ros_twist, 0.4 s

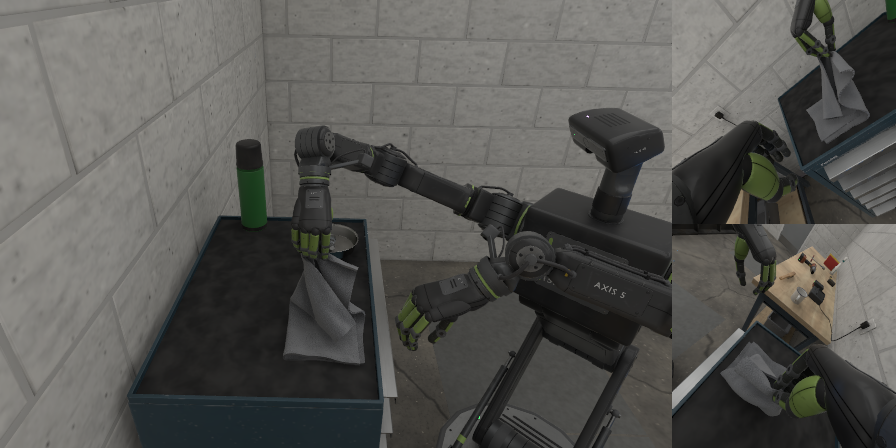R 524 -369 174, -6 -5 -100, 70 71 -8, 0, tips 16 36 125, 22 50 126, 2 47 126, -12 47 122, -27 49 109. L 537 -105 142, 12 -12 -99, -70 69 -17, 26, tips 15 -26 124, 21 -67 125, 4 -68 126, -13 -68 122, -28 -70 109. Camera 1040 188 673, -61 -62 -49, -72 70 2

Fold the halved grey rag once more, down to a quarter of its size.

right_twist: {linear: {x: -0.003, y: -0.002, z: 0.003}, angular: {x: 0.01, y: 0.00, z: 0.00}}
right_gripper: {position: 0.000}
right_thumb: {thumb_x: 0.000, thumb_y: 0.000, thumb_z: 0.000}
right_index: {index_x: 0.000, index_y: 0.000, index_z: 0.000}
right_middle: {middle_x: 0.000, middle_y: 0.000, middle_z: 0.000}
right_ring: {ring_x: 0.000, ring_y: 0.000, ring_z: 0.000}
right_little: {little_x: 0.000, little_y: 0.000, little_z: 0.000}
left_twist: {linear: {x: 0.000, y: 0.000, z: 0.000}, angular: {x: 0.00, y: 0.00, z: 0.00}}
left_gripper: {position: 0.027}
left_thumb: {thumb_x: 0.000, thumb_y: 0.000, thumb_z: 0.000}
left_index: {index_x: 0.000, index_y: 0.000, index_z: 0.000}
left_middle: {middle_x: 0.000, middle_y: 0.000, middle_z: 0.000}
left_ring: {ring_x: 0.000, ring_y: 0.000, ring_z: 0.000}
left_little: {little_x: 0.000, little_y: 0.000, little_z: 0.000}
